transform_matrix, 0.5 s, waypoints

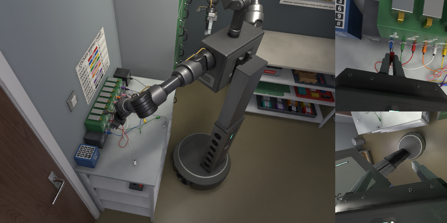R 317 -140 480, -34 44 -83, 59 -59 -55, 110. L 314 676 145, 36 22 -91, 53 -85 0, 11. Base. Camera -506 1051 1348, 44 -46 -77, -68 -73 5
right matrix: 0.732 0.589 -0.343 0.317 0.679 -0.591 0.435 -0.140 0.054 -0.551 -0.833 0.480; gripper: 0.110
left matrix: 0.769 0.528 0.360 0.314 0.478 -0.849 0.224 0.676 0.424 0.000 -0.906 0.145; gripper: 0.011
base: 0.000 0.000 0.000

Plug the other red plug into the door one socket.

right matrix: 0.732 0.589 -0.343 0.317 0.679 -0.591 0.435 -0.140 0.054 -0.552 -0.832 0.480
left matrix: 0.724 0.601 0.338 0.332 0.544 -0.799 0.256 0.686 0.424 -0.001 -0.906 0.140; gripper: 0.000
